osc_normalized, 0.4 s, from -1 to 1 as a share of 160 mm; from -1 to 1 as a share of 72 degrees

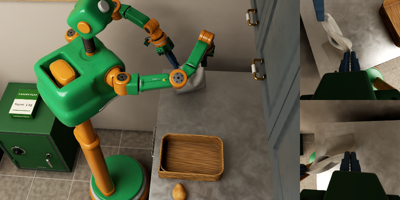R 487 -226 250, 24 24 -94, 62 -78 -4, 2. L 380 -160 244, 23 -45 -86, -88 -47 1, 3. Camera -345 -962 1394, 35 50 -79, 77 -63 -6

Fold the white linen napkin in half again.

[-0.168, -0.265, -0.329, -0.047, 0.079, -0.054, 0.97, -0.150, -0.220, -0.332, -0.067, -0.011, -0.060, 1.00]
